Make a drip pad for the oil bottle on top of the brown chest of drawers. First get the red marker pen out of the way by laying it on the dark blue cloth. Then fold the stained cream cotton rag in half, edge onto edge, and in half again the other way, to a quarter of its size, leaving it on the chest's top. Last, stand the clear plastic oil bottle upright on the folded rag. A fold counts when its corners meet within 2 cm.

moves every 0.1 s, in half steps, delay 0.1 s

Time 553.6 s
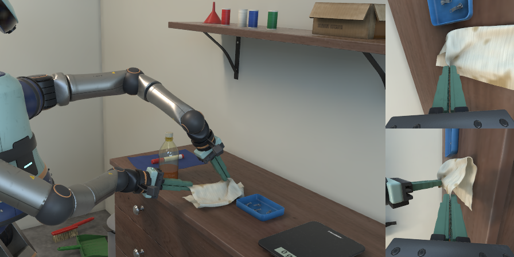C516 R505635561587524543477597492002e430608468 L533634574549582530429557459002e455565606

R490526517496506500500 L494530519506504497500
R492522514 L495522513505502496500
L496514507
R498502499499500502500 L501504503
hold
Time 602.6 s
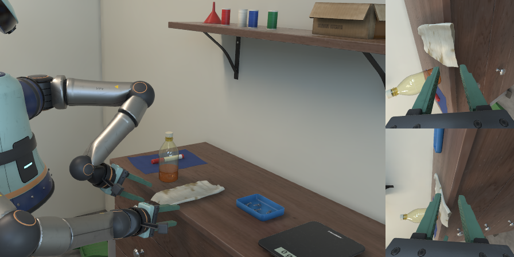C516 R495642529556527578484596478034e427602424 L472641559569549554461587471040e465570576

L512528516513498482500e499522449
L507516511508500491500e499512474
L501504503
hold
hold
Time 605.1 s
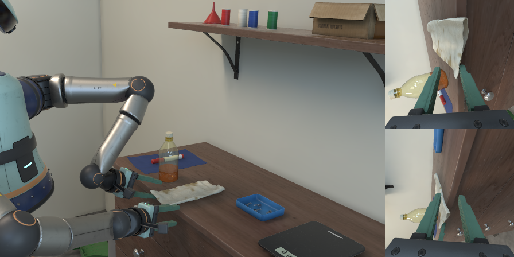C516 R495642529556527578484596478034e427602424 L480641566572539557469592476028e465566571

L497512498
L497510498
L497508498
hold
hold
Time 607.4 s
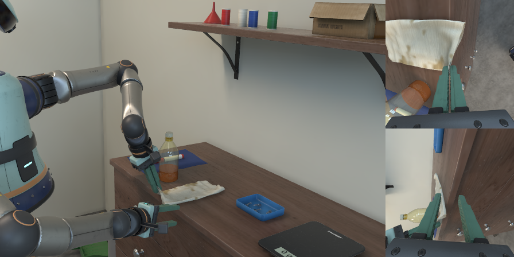C516 R495642529556527578484596478034e427602424 L480642567527594522427535441003e446560618

L503498499477500524500
L503498499482500520500
L500500500487500515500
hold
L500500500498500503500
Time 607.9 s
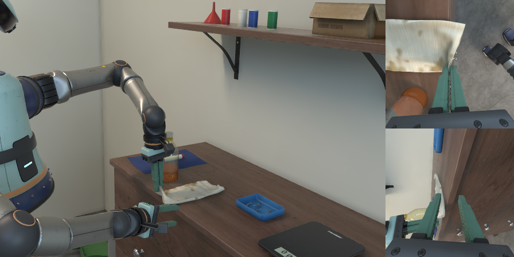C516 R495642529556527578484596478034e427602424 L480642567506600504422507437003e441561623

L500500500
hold
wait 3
L497500501
hold
hold
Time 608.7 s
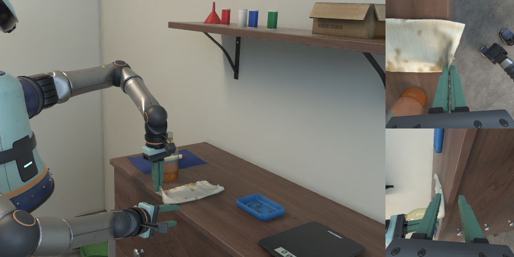C516 R495642529556527578484596478034e427602424 L480642567505600504422507437003e441561623

hold
R483502518500506500506e513490510
R466504536501514498500e521488523
R457506547501518498500e520496534
R455508551501520498500e516510546 L500500500
R461510554501522498500e509524558
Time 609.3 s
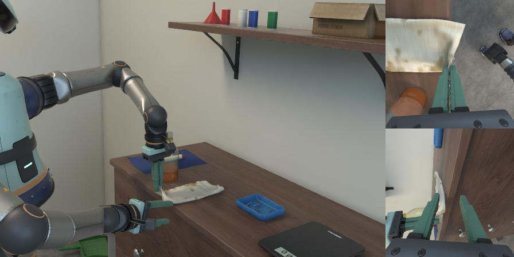C516 R488643537564526573483596480040e431602431 L480642567505600504422507437003e441562623

R467510559503524499500e504536571
R482510552501524498500e498536572
R490508542501520498500e494532563
R496502523501512498500e494518538
hold
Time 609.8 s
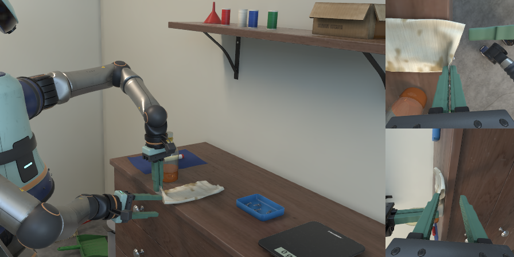C516 R482646549576525560480597485040e430609446 L480642567505600504422507437003e441562623

R502500501
hold
hold
R502492504500508500500
R507484508500518500500
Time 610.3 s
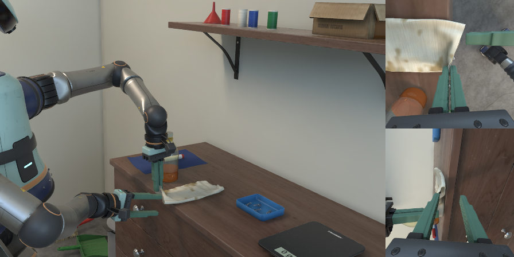C516 R482646551578524558481597485040e430610448 L480642567505600504422507437003e441562623

R509480512500520500500
R511480513500518500500
R515486513500512500500
R520492514
R521494512
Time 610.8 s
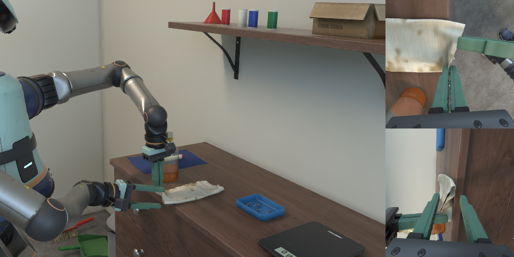C516 R485641554586524545478597489040e430611457 L480642567505600504422507437003e441562623

R519496511
R511498509
hold
hold
hold
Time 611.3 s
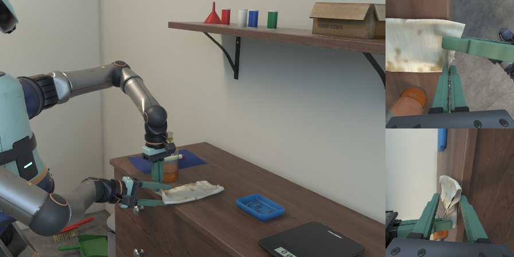C516 R488640556586524545478597489040e430610459 L480642567505600504422507437003e441562623

R499504497500500500460
R499506497
R498508499
R497508501
R497508501
hold
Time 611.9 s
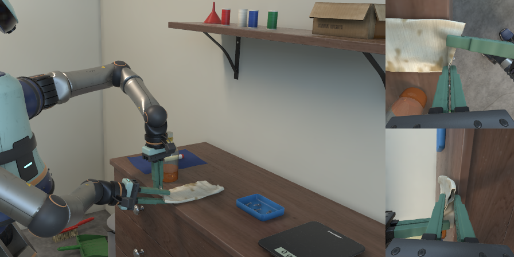C516 R488642556586524545478597489012e430611459 L480642567505600504422507437003e441562623

R500502500
hold
hold
hold
R491500492500498500500 L492500493501500498500
R481498485e503496479 L483500486502502497500
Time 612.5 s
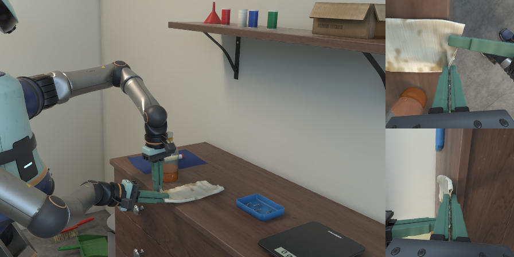C516 R487643555585525546478597489003e429611458 L479642566506600504422507437003e441562623

R479498481500496500500 L478498483504502498500
R480500482500496500500 L478498483504502498500
R478500483500496500500 L478498483505502496500
R476500482500496500500 L478498483
R479498484500496500500 L479500484502500497500
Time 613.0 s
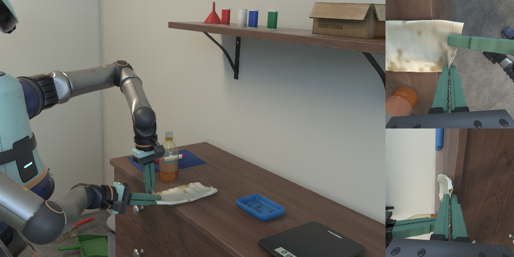C516 R481642550584524549479597488003e429611451 L473642561510599507422512439003e443561621

R483498486500496500500 L481500485502500497500e509490489
R489500491 L487500490e506492494
hold
L499500502
R500500500
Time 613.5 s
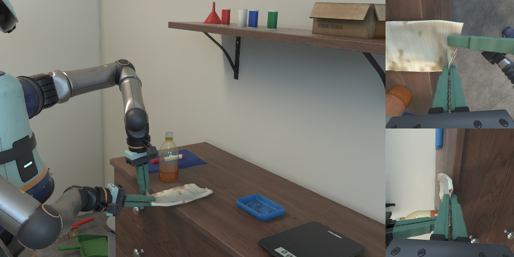C516 R478642548583524551479597487003e429611448 L470642559511599508422514439003e445560620

hold
hold
hold
L501500498
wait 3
R509486508500498500500 L509486508
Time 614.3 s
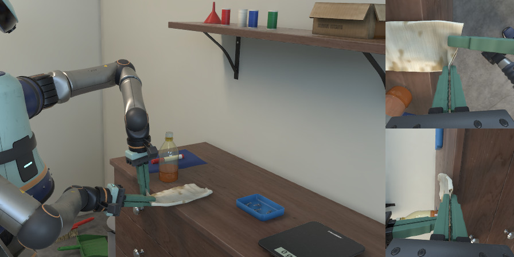C516 R478642548583524551479597487003e429611448 L471642559511599508422514439003e445560620

R521474516 L522470515
R525466521500498500500 L528464520
R526466524 L528466520
R528466523500498500500 L528466520502502501500
R528468523498496499500e518472517 L529466521499502502500
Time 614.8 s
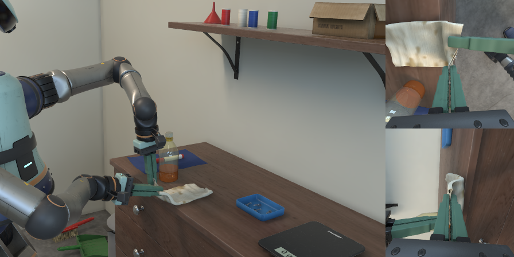C516 R484635553582524552479597487003e432607451 L477634564511599508422514439003e442558622

R528470523e517472519 L531468522499502502500
R529472526e513476521 L533472523498502503500
R534476526500498500500e511480525 L535476524498502503500
R534484526e509484526 L536484525496502502500
R534496526499498502500 L536498525494502506500
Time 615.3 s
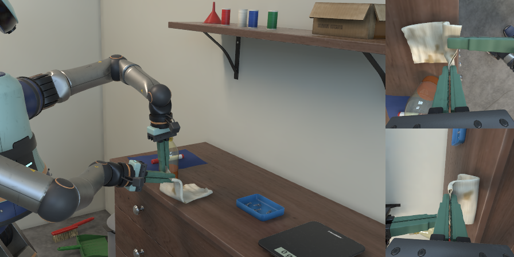C516 R493627560581524554480597486003e436600457 L485626570508599507420511441003e439557624

R531510527497500505500 L534510526492500509500
R530518524497500505500 L533520523492500509500
R529524521497500505500 L533526523493500508500
R528530520497500505500 L531530522493500508500e513506489
R526530519496500507500 L529530521493500508500
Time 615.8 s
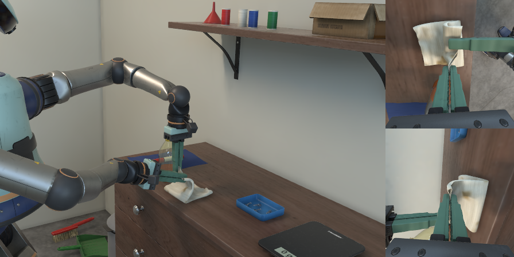C516 R502632567579529553476596484003e436599468 L495631577499600500420499441003e441559623

R522528517494500506500 L526530519493500508500
R519526515495500504500 L521526516496500507500
R511516509498500503500 L513516510
hold
hold
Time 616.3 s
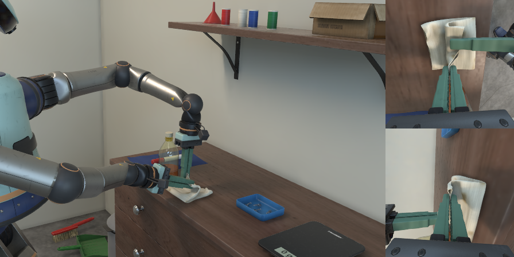C516 R506637570578534552472594481003e434598475 L500637581494600497420493441003e444561620

hold
R505506503499494502500 L505506503497500501500
R509512508498488503500 L508512507
R511514509498488503500 L510514506497498501500
R509514508498490503500 L509514505
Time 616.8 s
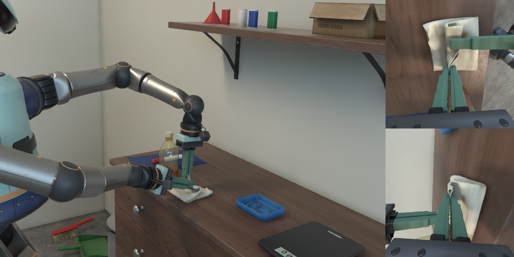C516 R507639571575535556472594479003e434598475 L501638581494600495420492441003e444562620

R508512507498490503500 L508514507498500503500
R506512506498490503500 L507514504497500505500
L503508502
R503502499
hold
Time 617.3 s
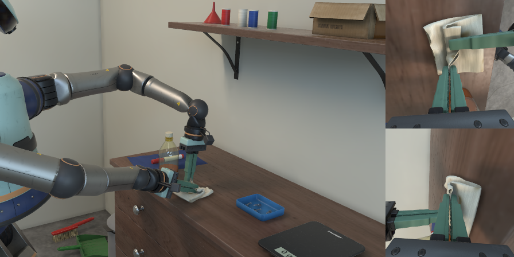C516 R509642573570538561471593475003e434597477 L503641582491599493420489440003e446564618

hold
R503492502500500500524
R505484503
R505484503 L500500500
R502488504
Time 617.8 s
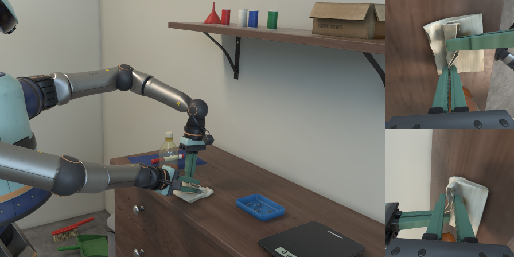C516 R510639573570538561471593476025e435595477 L503641582492599494420489440003e446564619

R503492502
hold
R500500500
hold
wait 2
Re496510500
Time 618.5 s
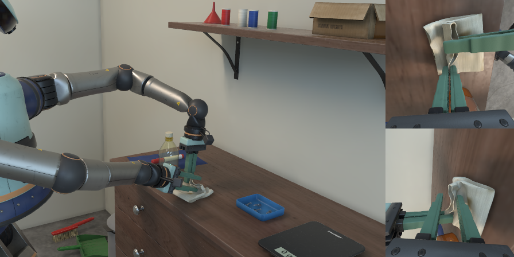C516 R510638574570538561472593475027e435594477 L503641582492599494420489440003e446564618

hold
Re494518499
R503498499500496500500 L502502501496498502500
R508492498500492500500e504498493 L503504502493496508500
R514490496498492499500 L503506502492494509500
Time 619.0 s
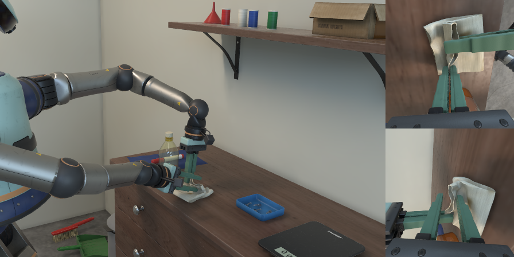C516 R511638573568538562472593475027e434596477 L503641583490599492421487440003e446564618

R516490495500492500500 L502506504492494509500
R514492499500494500500e502494505 L504504505492492509500
R515496497500496500500e494508506 L503504502492492509500
R510500499e493510508 L502504501494494506500
R504500500e497506505
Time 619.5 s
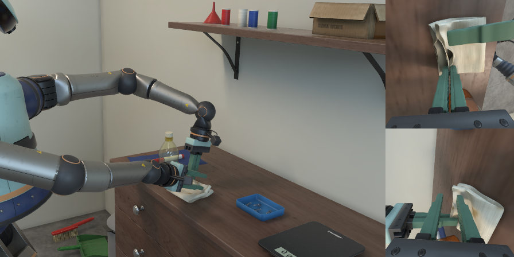C516 R515636572565538566473593473027e435595477 L504643583482597484427476436003e449567616

hold
hold
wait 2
L500500500500500500511
hold
hold
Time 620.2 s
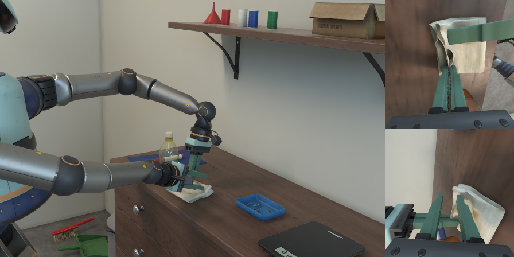C516 R515636573565538566474593473027e434596478 L504643583482597483427476436005e449567616

hold
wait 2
L501498503
L508490507502500501500
L514482512
L517480514
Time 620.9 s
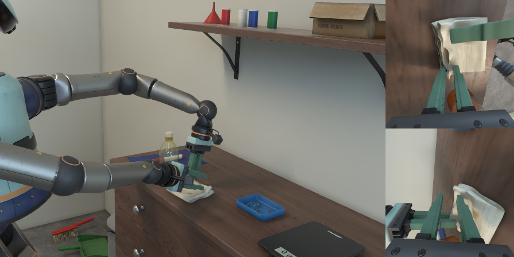C516 R515636573565538566474593473027e434596478 L505641584482597484427476436014e449567615

L517482514
L518480513501498498500
L516476509504500498500
L516474509505500496500
L512480507
